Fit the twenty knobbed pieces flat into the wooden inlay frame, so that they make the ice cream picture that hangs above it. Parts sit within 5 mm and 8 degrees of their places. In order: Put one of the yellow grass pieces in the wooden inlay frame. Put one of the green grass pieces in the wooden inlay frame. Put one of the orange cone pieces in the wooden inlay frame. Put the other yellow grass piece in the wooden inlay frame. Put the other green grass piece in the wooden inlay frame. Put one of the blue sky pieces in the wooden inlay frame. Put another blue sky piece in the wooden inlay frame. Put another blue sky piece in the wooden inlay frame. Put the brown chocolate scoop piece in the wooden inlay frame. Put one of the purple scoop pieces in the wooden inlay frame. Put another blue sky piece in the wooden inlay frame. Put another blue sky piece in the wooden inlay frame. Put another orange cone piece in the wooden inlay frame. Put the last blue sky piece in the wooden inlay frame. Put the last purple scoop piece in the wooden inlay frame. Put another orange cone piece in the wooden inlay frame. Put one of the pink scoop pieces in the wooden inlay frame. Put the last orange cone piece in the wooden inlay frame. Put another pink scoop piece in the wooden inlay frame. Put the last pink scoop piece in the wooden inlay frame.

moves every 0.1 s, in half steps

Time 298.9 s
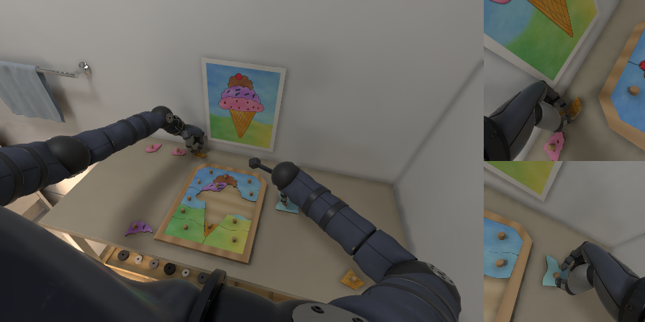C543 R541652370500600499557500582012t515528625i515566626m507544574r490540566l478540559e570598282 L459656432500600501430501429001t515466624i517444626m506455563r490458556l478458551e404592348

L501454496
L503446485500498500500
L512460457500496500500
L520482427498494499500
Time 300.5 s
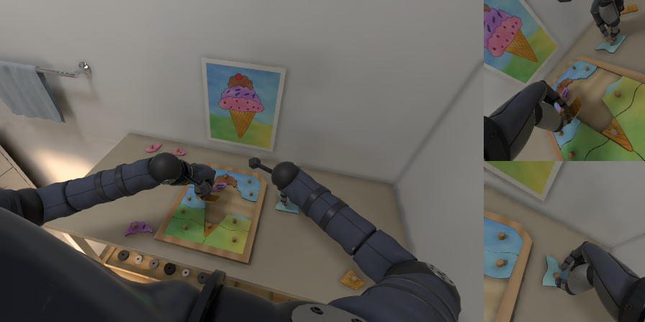C543 R541652370500600499557500582012t515528625i515566626m507544574r490540566l478540559e570598282 L477647366501600503446503416001t516466624i517444626m506455563r490457556l478458551e384613327

L520510424500492500500e515522474
L516520441
L509528468500498500500
L502530489
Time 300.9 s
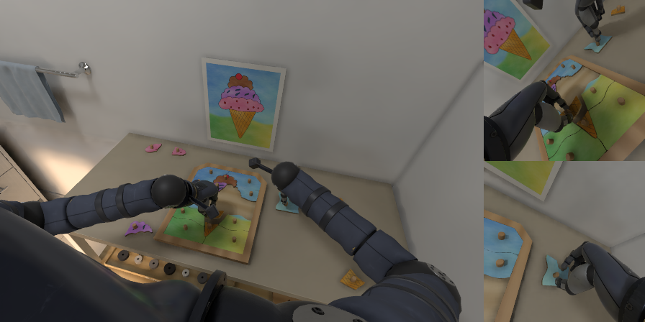C543 R541652370500600499557500582012t515528625i515566626m507544574r490540566l478540559e570598282 L479651356501600503449503414001t517466624i517444626m506455563r490457556l478458551e387617322

L500520500497500501500
hold
L500498500500500500500
hold
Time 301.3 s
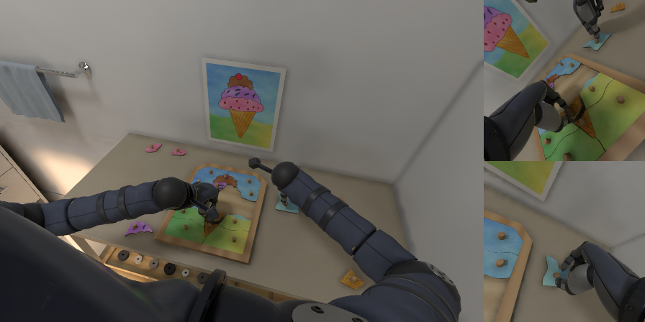C543 R541652370500600499557500582012t515528625i515566626m507544574r490540566l478540559e570598282 L479653356501600502449502414001t517466624i517444626m506455563r490457556l478458551e387618321

hold
L500500500
Lt500491497
hold
hold
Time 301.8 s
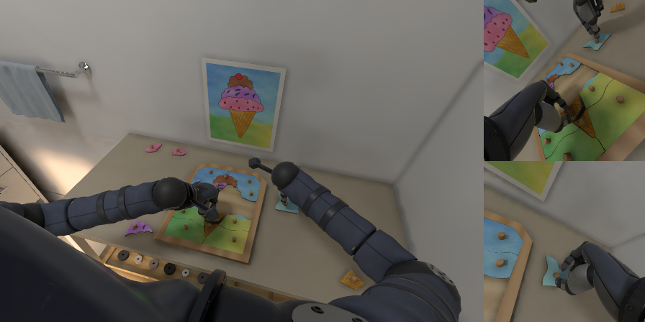C543 R541652370500600499557500582012t515528625i515566626m507544574r490540566l478540559e570598282 L479653356501600502449502414001t516466624i517444626m506455563r490457556l478458551e387618321

L501500498503510499500
L501502498506518499500
L500504500504516498500
L500504500501510498500
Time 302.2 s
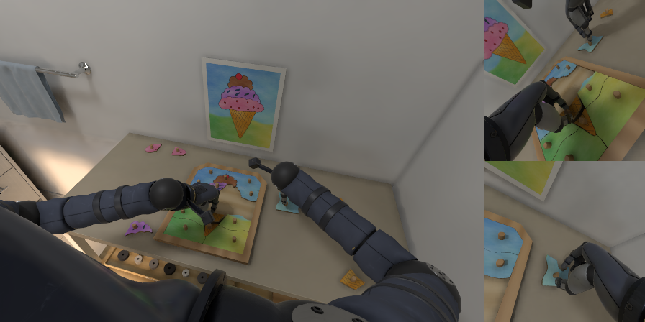C543 R541652370500600499557500582012t515528625i515566626m507544574r490540566l478540559e570598282 L480654356502600504441505419001t516466624i517444626m506455563r490457556l478458551e384616322

L501506498
L500506500
L500504500
hold
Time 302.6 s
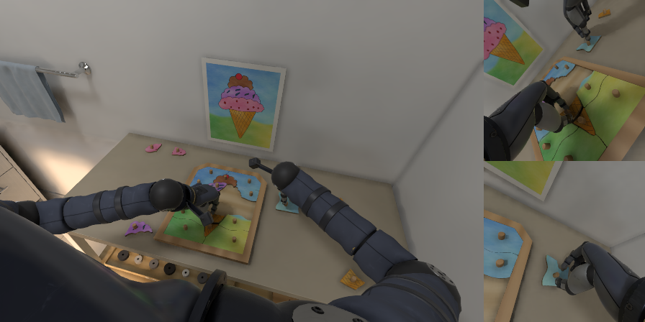C543 R541652370500600499557500582012t515528625i515566626m507544574r490540566l478540559e570598282 L480655356502600504440505420001t516466624i517444626m506455563r490457556l478458551e384616321

hold
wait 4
L498500499502498501500
L498500499502496501500
L501502498
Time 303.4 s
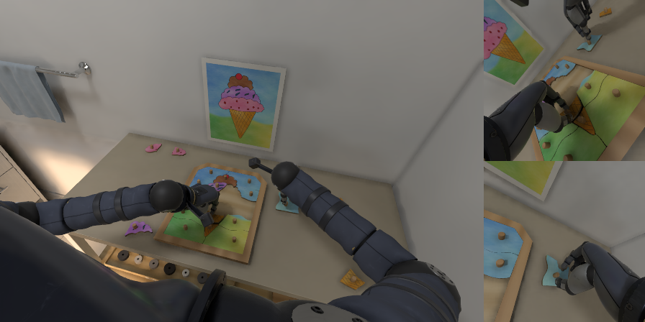C543 R541652370500600499557500582012t515528625i515566626m507544574r490540566l478540559e570598282 L479655355502600505441505419001t516466624i517444626m506455563r490457556l478458551e384617321

L501506498
L500508500
L500508500
L500506500
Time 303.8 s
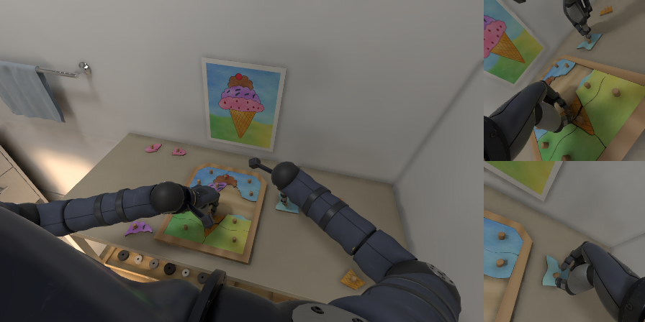C543 R541652370500600499557500582012t515528625i515566626m507544574r490540566l478540559e570598282 L480656355502600505442505419001t516466624i517444626m506455563r490457556l478458551e384617320

hold
hold
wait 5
L498500499500498500500
L499502497500496500500
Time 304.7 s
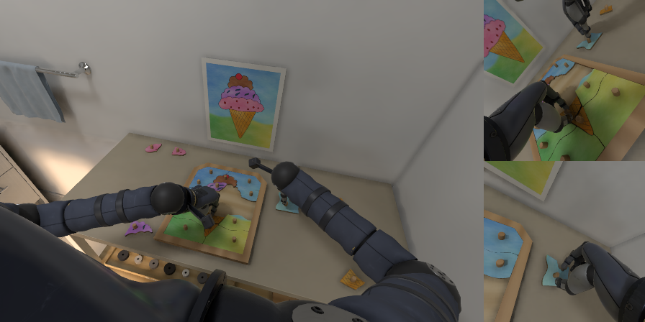C543 R541652370500600499557500582012t515528625i515566626m507544574r490540566l478540559e570598282 L479657355502600505442505419001t516466624i517444626m506455563r490457556l478458551e384617320

L499500497500496500500
L499500497
L498500499500498500500
L500500500
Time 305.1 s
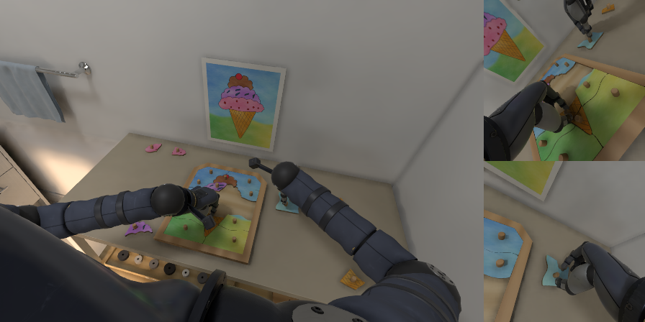C543 R541652370500600499557500582012t515528625i515566626m507544574r490540566l478540559e570598282 L479657355502600505444505417001t516466624i517444626m506455563r490457556l478458551e385618320

hold
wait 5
Lt500496499i500505498
Lt499500500i500501500
Lt500502500i500498500
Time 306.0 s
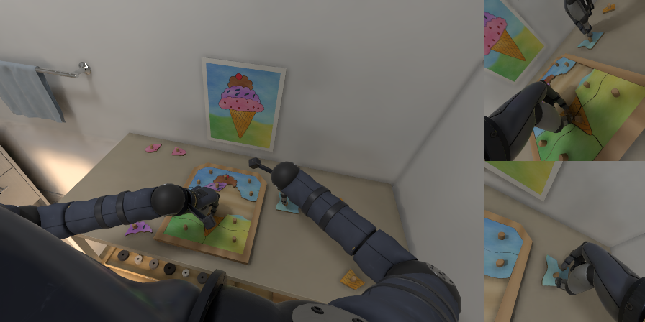C543 R541652370500600499557500582012t515528625i515566626m507544574r490540566l478540559e570598282 L479657355502600505444505417002t516467624i516443626m506455563r490457556l478458551e385618320

Lt500503500i500497500
Lt501504500i500496500
Lt500505500i499493500m500500502r500501502l500501501
Lt500505500m500503504r500500504l500501503
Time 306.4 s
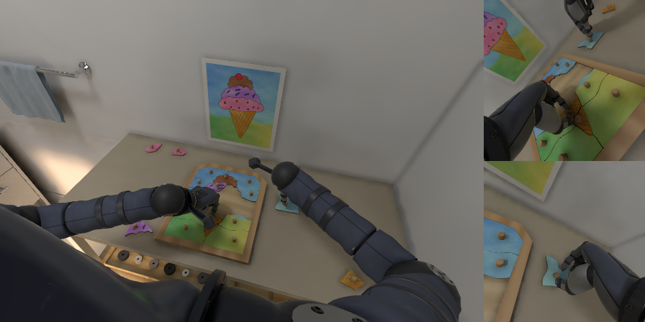C543 R541652370500600499557500582012t515528625i515566626m507544574r490540566l478540559e570598282 L479657355502600505444505417008t516470624i516439626m506455563r490457556l478459551e385618320

Lt499504500i499497499m500501507r500501505
Lt499504500m500500504r500503505l501502506
Lm500500503r500503504l501500503
Lt499502501m500499504r500502503l500500503
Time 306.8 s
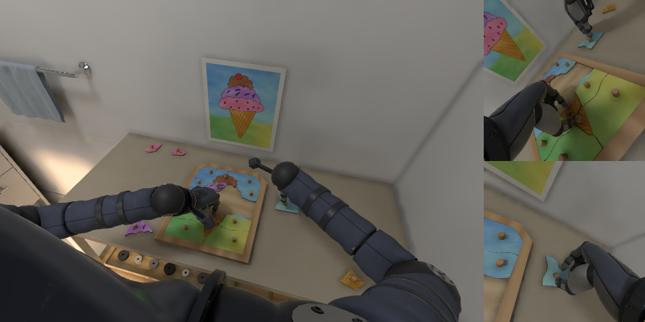C543 R541652370500600499557500582012t515528625i515566626m507544574r490540566l478540559e570598282 L479657355502600505444505417013t515474624i515436625m506457569r490460563l478461557e385618320

Lm500499504r500500502l500500502
Lm500499504r500500502l500500502
hold
Lr500500502l501500501
Lt499500500m500500501
hold
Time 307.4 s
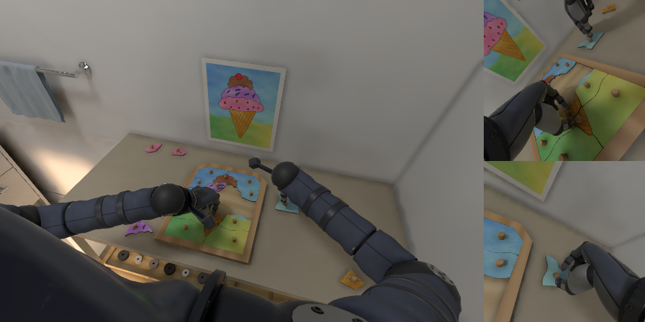C543 R541652370500600499557500582012t515528625i515566626m507544574r490540566l478540559e570598282 L479656355502600505444505417013t515474625i515436625m506456574r490460566l479460559e385618320

L498494499
L498482499
L498464499t500498500
L494448498t501496500e495486518
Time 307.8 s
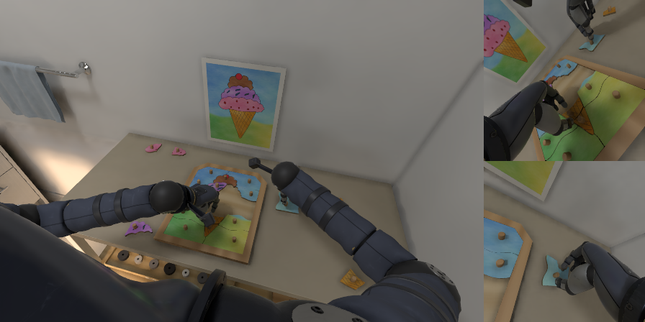C543 R541652370500600499557500582012t515528625i515566626m507544574r490540566l478540559e570598282 L479652355502600505444505417013t514474625i515436625m506456574r490460566l479460559e385617320

L472454496500504500500
L441474492497506501500
L418492489497508501500
L411496489497508501500
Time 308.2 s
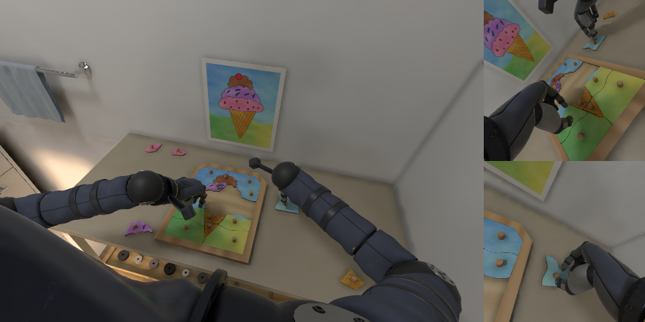C543 R541652370500600499557500582012t515528625i515566626m507544574r490540566l478540559e570598282 L468646353502600504441505419009t515470625i515436625m506456574r490460566l479460559e373613321

L412498487497508501500
L412500487497508501500
L413502485496510502500
L412502487496510502500e412430477
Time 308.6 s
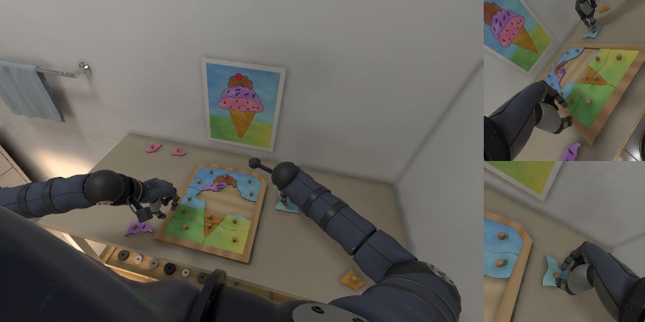C543 R541652370500600499557500582012t515528625i515566626m507544574r490540566l478540559e570598282 L448646350501600502436503424009t515470625i515436625m506456574r490460566l479460559e352602315

L414500488497508501500e416422475
L414500488497508501500e423416471
L423506489499508502500
L436518491499506502500
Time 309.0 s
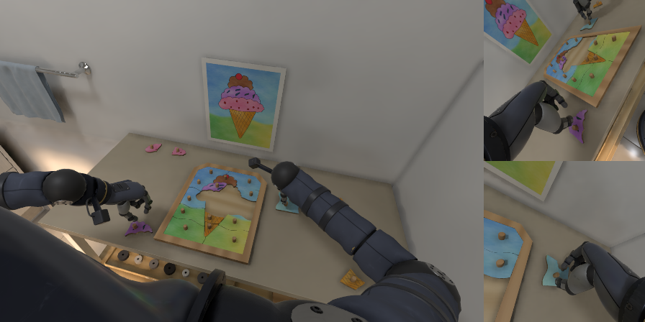C543 R541652370500600499557500582012t515528625i515566626m507544574r490540566l478540559e570598282 L430646348501600501431501428009t515470625i515436625m506456574r490460566l479460559e335585309

L458526494
L481530499
L497524501
L500512500
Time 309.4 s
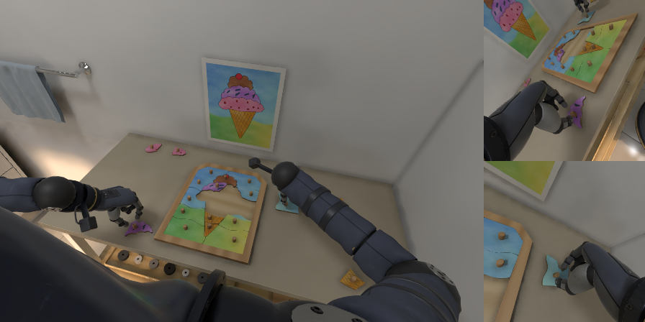C543 R541652370500600499557500582012t515528625i515566626m507544574r490540566l478540559e570598282 L424652347500600500430500429009t515470625i515436625m506456574r490460566l479460559e333582306

hold
hold
hold
hold
R502512501
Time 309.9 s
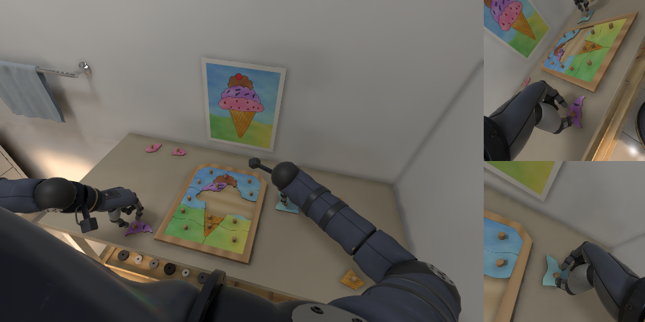C543 R541652370500600499557500582012t515528625i515566626m507544574r490540566l478540559e570598282 L424652347500600500430500429009t515470625i515436625m506456574r490460566l479460559e333582306

R503522499
R501526498
R500522500
R500518500
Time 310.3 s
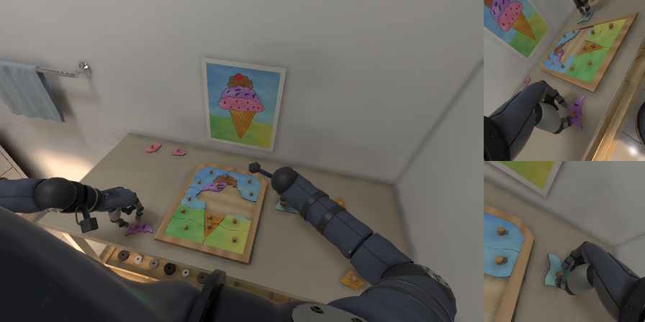C543 R541657370500600499557500582012t515528625i515566626m507544574r490540566l478540559e569599281 L424652347500600500430500429009t515470625i515436625m506456574r490460566l479460559e333582306

R500512500
hold
hold
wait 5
Rt500507500i501494500
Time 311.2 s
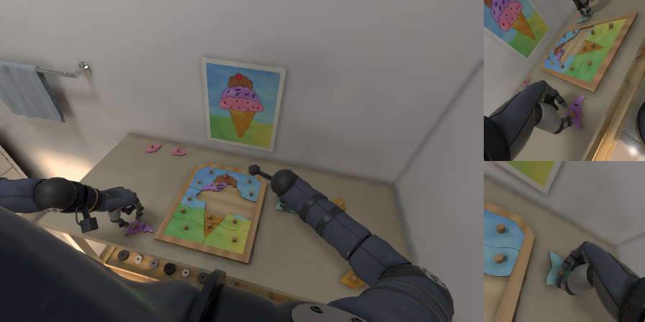C543 R541658370500600499557500582011t515528625i515565626m507544574r490540566l478540559e569600281 L424652347500600500430500429009t515470625i515436625m506456574r490460566l479460559e333582306

hold
Rt500507500i501494500
Rt500506500i500494500
Ri500494500
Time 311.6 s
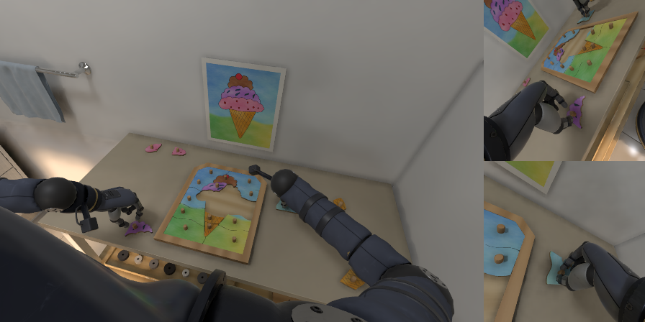C543 R541658370500600499557500582001t515535625i516559626m507544574r490540566l478540559e569600281 L424652347500600500430500429009t515470625i515436625m506456574r490460566l479460559e333582306

Rt500505498i500496498
Rt500509496i501492496m500499497r500500497l501500498
Rt501511496i502491496m500500497
Ri502490497m500500497r500500497l501500497
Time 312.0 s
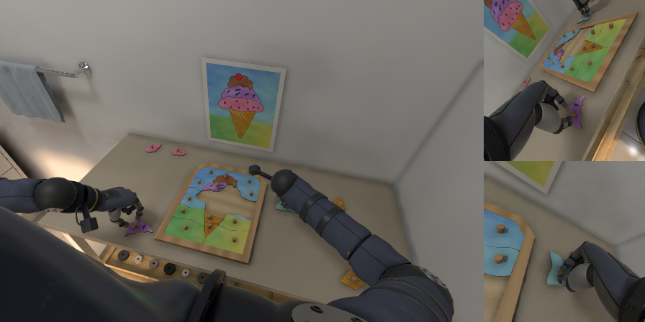C543 R541659370500600499557500582000t515536624i516559625m507544572r490540563l479540557e569600281 L424652347500600500430500429009t515470625i515436625m506456574r490460566l479460559e333582306

Rm500500497r500500497
Rm500500497l500500498
Rm500500497r500500497l500500498
hold
Rm500500497r500501497l500501498
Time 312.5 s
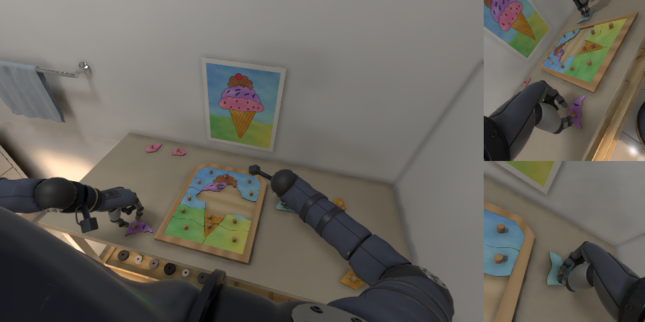C543 R541658370500600499557500582000t515536624i516558626m507544568r490540560l479540554e569600281 L424652347500600500430500429009t515470625i515436625m506456574r490460566l479460559e333582306

hold
Rm500500497r500501497l500501498
hold
Rm500500497r500501498l500501498
hold
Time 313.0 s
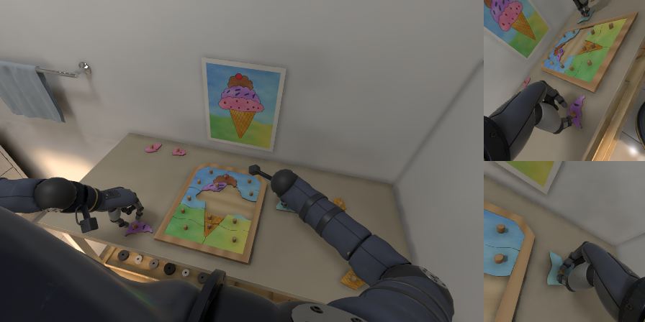C543 R541658370500600499557500582000t515536624i516558626m507544564r490541557l479541552e569600281 L424652347500600500430500429009t515470625i515436625m506456574r490460566l479460559e333582306

hold
R500486500m500501499r499501499
R500470500
R498452499500496500500e517478504
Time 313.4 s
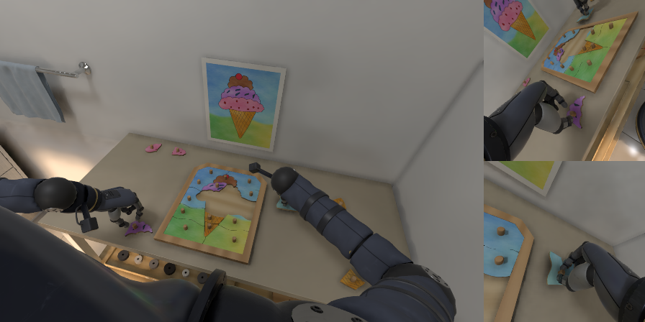C543 R541655370500600500557500582000t515536624i516558626m507545562r490542556l478542551e569599281 L424652347500600500430500429009t515470625i515436625m506456574r490460566l479460559e333582306

R497446498500492500500
R486460496500480500500
R476482493500470500500
R474494492500466500500
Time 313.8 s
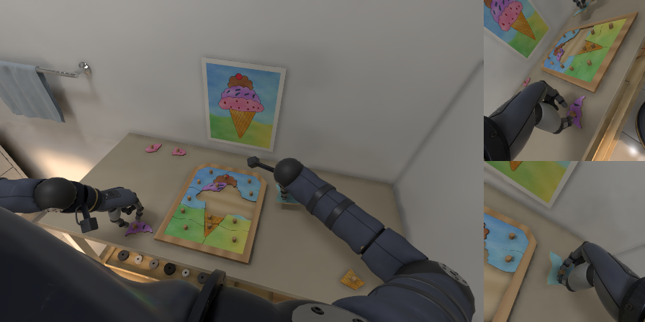C543 R538647370501600500545500589000t515536624i516558626m507545562r490543556l478542551e573595280 L424652347500600500430500429009t515470625i515436625m506456574r490460566l479460559e333582306

R473498494499464502500
R473500494499464502500
R473500494502464501500
R473498494502464501500
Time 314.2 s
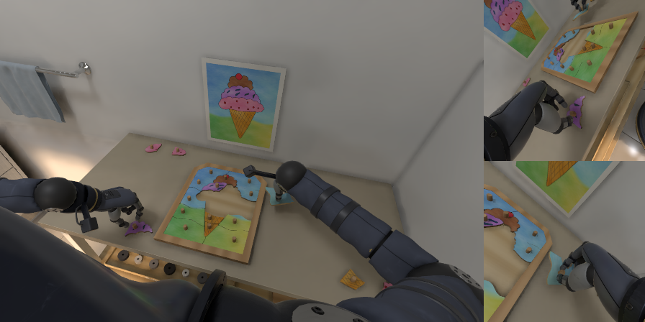C543 R532647368500600500518500598000t515536624i516558626m507545562r490543556l478542551e575593279 L424652347500600500430500429009t515470625i515436625m506456574r490460566l479460559e333582306

R474500492500464500500
R474500492500464500500e512484501
R473500494502464501500e511482502
R473500494501466503500
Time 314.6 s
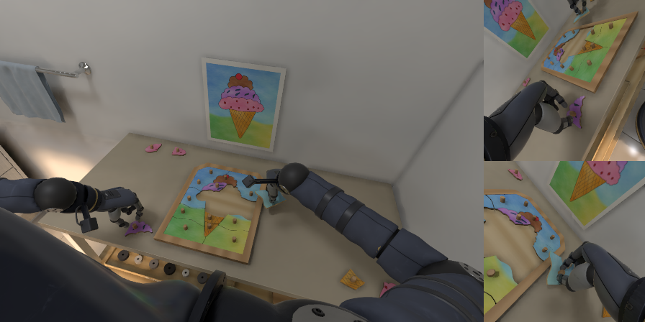C543 R526647367501600501491499600000t515536624i516558626m507545562r490543556l478542551e577590279 L424652347500600500430500429009t515470625i515436625m506456574r490460566l479460559e333582306

R474500492499466502500t502510497
R476500493500464500500
R476500493500464500500
R473500494502464501500
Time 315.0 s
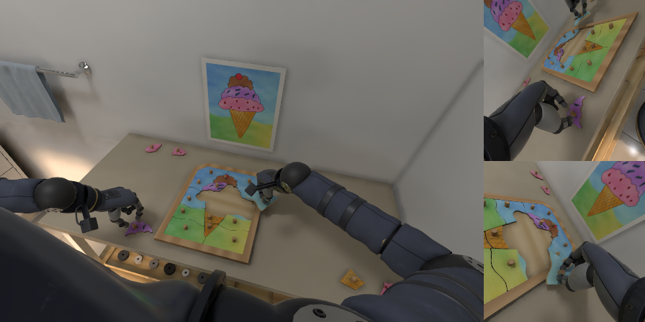C543 R520647365500600500464500593000t515536624i516558626m507545562r490543556l478542551e578588280 L424652347500600500430500429009t515470625i515436625m506456574r490460566l479460559e333582306

R473498494502464501500
R473498494500464500500
R473500494500464500500
R471500493499466502500
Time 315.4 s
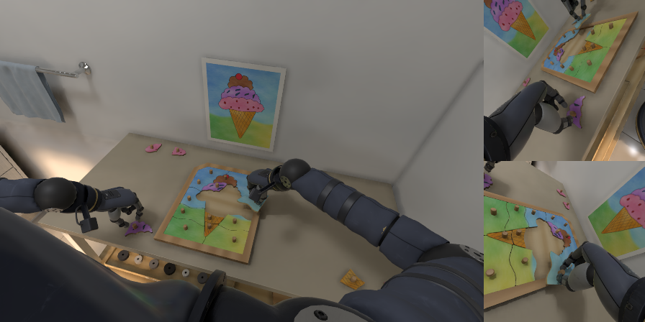C543 R514647364500600501440499580000t515536624i516558626m507545562r490543556l478542551e578585283 L424652347500600500430500429009t515470625i515436625m506456574r490460566l479460559e333582306

R473502494499466502500
R477510494502468501500
R482520495502474501500
R489528495500486500500
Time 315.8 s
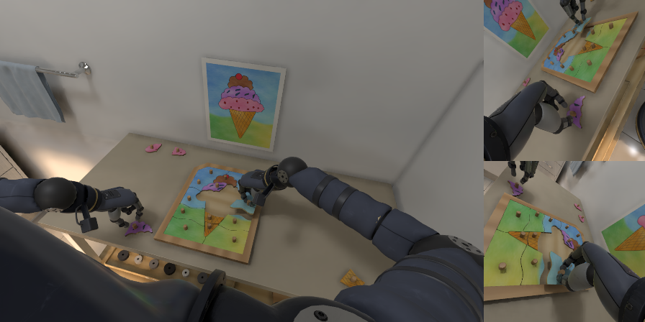C543 R509649363499600501423498564000t515536625i516558626m507545562r490543556l478542551e576586286 L424652347500600500430500429009t515470625i515436625m506456574r490460566l479460559e333582306

R497528498
R500518500
hold
hold
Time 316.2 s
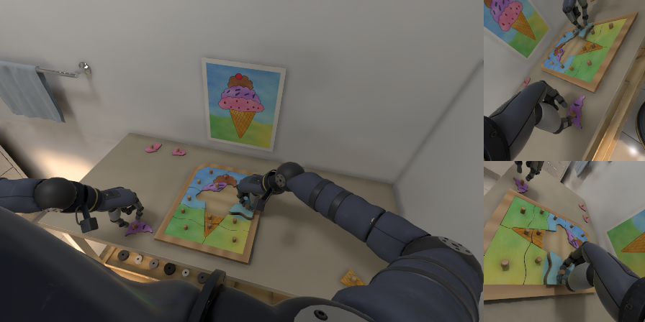C543 R508653363499600501422499562000t515536624i516558626m507545562r490543556l478542551e575588287 L424652347500600500430500429009t515470625i515436625m506456574r490460566l479460559e333582306

hold
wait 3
R498500499503498499500
R497502498503496499500
hold
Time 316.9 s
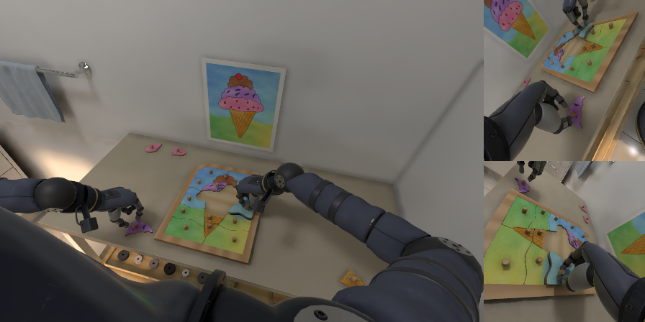C543 R508653362499600502421498561000t515536624i516558626m507545562r490543556l478542551e575588286 L424652347500600500430500429009t515470625i515436625m506456574r490460566l479460559e333582306

R500504500502498501500
R500504500
R500504500
hold
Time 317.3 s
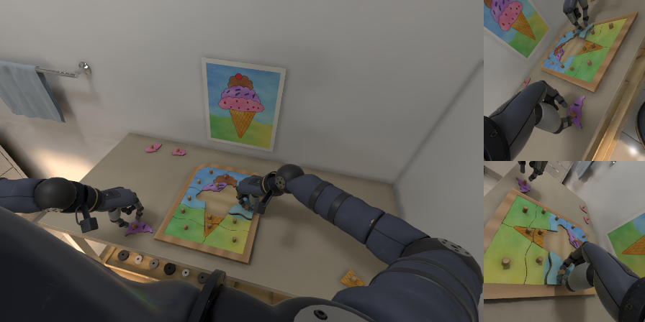C543 R508654363499600503420497561000t515536625i516558626m507545562r490543556l478542551e574588286 L424652347500600500430500429009t515470625i515436625m506456574r490460566l479460559e333582306

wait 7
R500502500
R500504500
R498506499
R498508499
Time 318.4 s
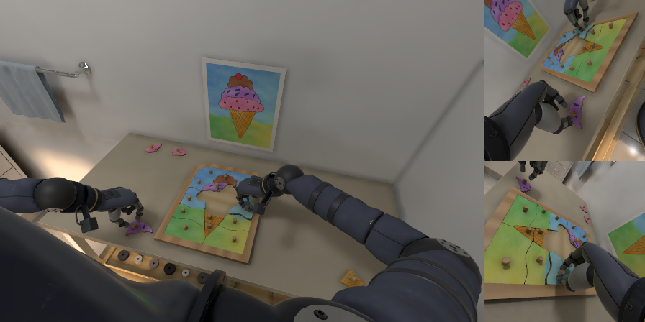C543 R508655363499600503420497561000t515536624i516558626m507545562r490543556l478542551e574589286 L424652347500600500430500429009t515470625i515436625m506456574r490460566l479460559e333582306

R501510498
R501508498
hold
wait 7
R501500503
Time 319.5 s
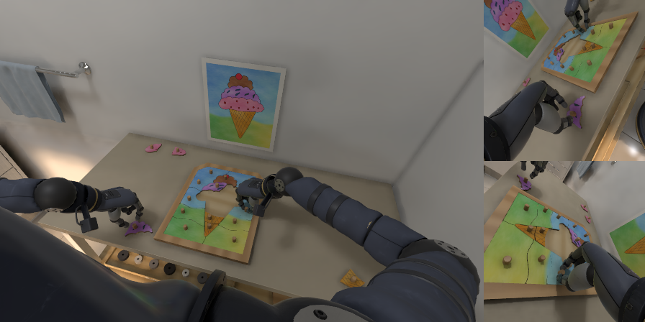C543 R508657362499600503420497561000t515536625i516558626m507545562r490543556l478542551e574589286 L424652347500600500430500429009t515470625i515436625m506456574r490460566l479460559e333582306

R501500503500502500500
hold
hold
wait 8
R501500498500498500500
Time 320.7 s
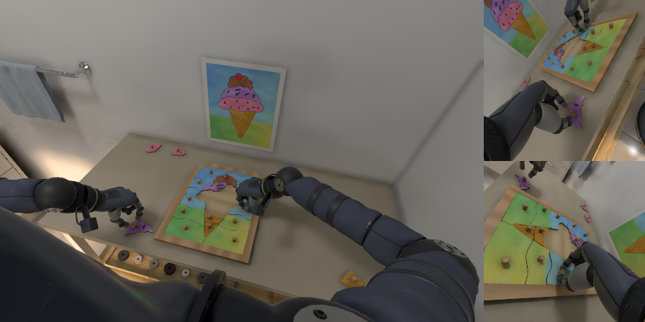C543 R508657363499600503421497561000t516536625i516558626m507545562r490543556l478542551e574589286 L424652347500600500430500429009t515470625i515436625m506456574r490460566l479460559e333582306

hold
R501500498500498500500e502492504
hold
hold
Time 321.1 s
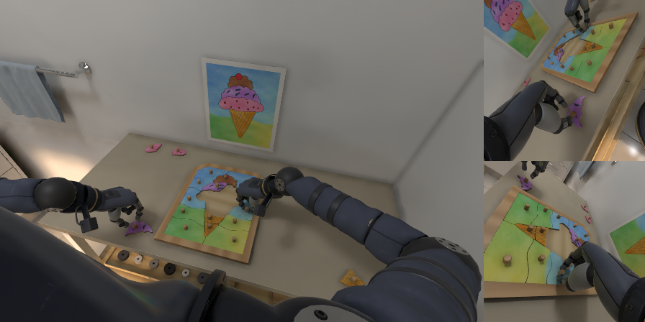C543 R508657362499600503420497560000t516536625i516558626m507545562r490543556l478542551e574588286 L424652347500600500430500429009t515470625i515436625m506456574r490460566l479460559e333582306

hold
hold
Rt503509497i501489496
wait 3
Rt501505499i501495499
Rt500501500i500501500
Rt500499500i500502500
Rt500497500i499503500
Rt500496500i499503500
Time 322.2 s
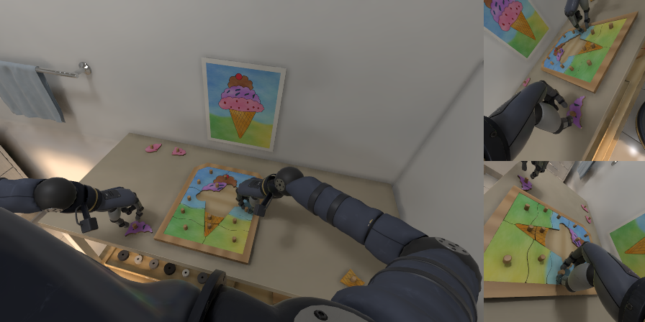C543 R508657362499600503420497560003t516535625i516560626m507545562r490543556l478542551e574588287 L424652347500600500430500429009t515470625i515436625m506456574r490460566l479460559e333582306

Rt500493500i499505500m500500502r500499502l500499501
Rt500493500m500497504r500498506l501497503
Rt500493500m500500505r500499505l501498505
Rt499495500m500498505r500499503l500499503
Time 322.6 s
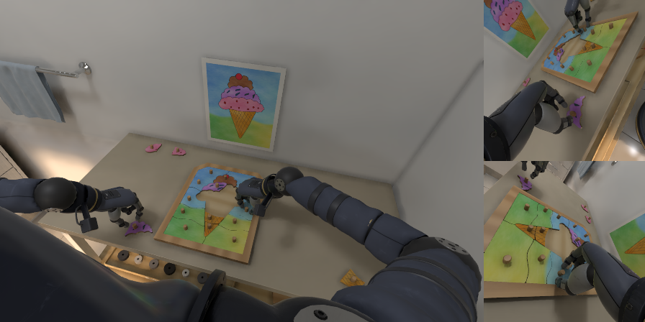C543 R508657362499600503420497560012t516528624i515565626m507543566r490541560l479539554e574588287 L424652347500600500430500429009t515470625i515436625m506456574r490460566l479460559e333582306

Rm499500507r500500502l500500502
Rm499500505r500500502l500500502
Rt499499500m499501504r500500502
Rm500500502r500500502
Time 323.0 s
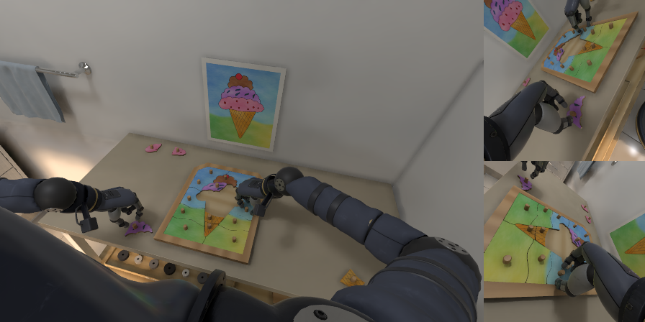C543 R508657362499600503420497560014t515526624i515566626m506543572r490541563l478539557e574588287 L424652347500600500430500429009t515470625i515436625m506456574r490460566l479460559e333582306

Rt499500500m500500502r500500502l500500502
Rr500500502
Rt499501500r500500502
Rl501500501
R502494501t500501500l501500501
R502480501t500501500
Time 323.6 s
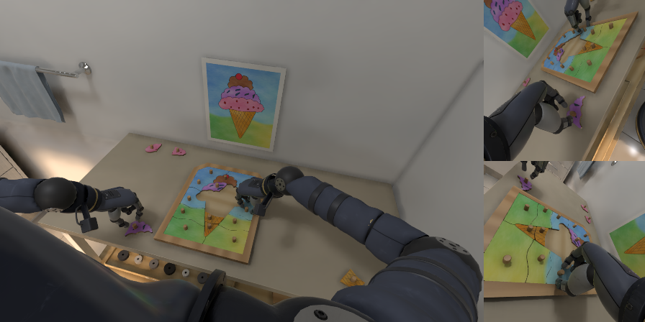C543 R508656362499600503420497560013t514527624i515566626m506543574r490541566l479539559e574588286 L424652347500600500430500429009t515470625i515436625m506456574r490460566l479460559e333582306

R500464500
R499450497
R499456497
R500478500
